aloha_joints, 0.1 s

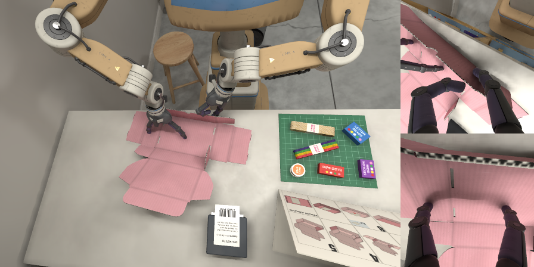R joints 86 29 -124 102 -52 -25 76, 398 -253 815, 25 -3 -97, 12 99 0, 126, tips 0 -76 145, 0 77 145. L joints 65 -1 -90 87 -60 -34 100, 334 -80 854, 20 -39 -90, -40 80 -44, 14, tips 0 20 154, 0 -11 108. Torso joints 552. Base. Camera 659 20 1573, -33 -16 -93, -8 99 -15
[1.126, -0.023, -1.577, 1.527, -1.051, -0.602, 1.752, 0.11, 0.000, 0.020, 0.154, 0.000, -0.011, 0.108, 1.506, 0.514, -2.165, 1.777, -0.900, -0.439, 1.322, 1.00, 0.000, -0.076, 0.145, 0.000, 0.077, 0.145, 0.552, 0.000, 0.000, 0.000]

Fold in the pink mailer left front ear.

[1.105, -0.016, -1.587, 1.575, -1.063, -0.638, 1.785, 0.05, 0.000, 0.010, 0.150, 0.000, -0.011, 0.109, 1.487, 0.513, -2.174, 1.761, -0.873, -0.439, 1.291, 0.96, 0.000, -0.059, 0.150, 0.000, 0.061, 0.150, 0.552, 0.000, 0.000, 0.000]
